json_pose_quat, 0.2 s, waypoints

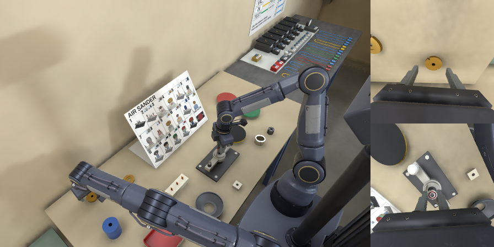R 403 -118 105, -1 -1 -100, -84 54 0, 24. L 718 373 41, 29 -3 -96, 9 100 0, 72. Base. Camera 89 508 969, 44 -54 -72, -77 -63 -1
{"right": {"position": [0.403, -0.118, 0.105], "rotation": [0.006, 0.478, -0.878, 0.001], "gripper": 0.024}, "left": {"position": [0.718, 0.373, 0.041], "rotation": [0.149, 0.047, 0.988, -0.009], "gripper": 0.072}, "base": [0.000, 0.000, 0.000]}

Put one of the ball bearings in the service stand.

{"right": {"position": [0.403, -0.119, 0.099], "rotation": [0.007, 0.478, -0.878, 0.003], "gripper": 0.014}}
